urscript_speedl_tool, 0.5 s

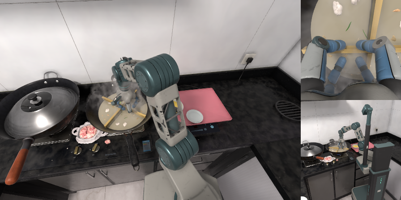R -130 628 498, 0 100 0, -28 0 96, 39, tips 0 -29 158, 29 0 158, 0 29 158, -29 0 157. Base. Head 2 49. Camera 757, 0 75 66, 100 0 0

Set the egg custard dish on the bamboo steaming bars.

speedl(in_tool([-0.001, 0.000, -0.038, 0.00, 0.00, 0.00]), a=5)
rq_move(181)
set_thumb([0.000, -0.012, 0.000])
set_index([0.010, 0.000, 0.000])
set_middle([0.000, 0.010, 0.002])
set_ring([-0.010, 0.000, 0.000])
set_base([0.000, 0.000, 0.000])
set_head([0.00, 0.00])
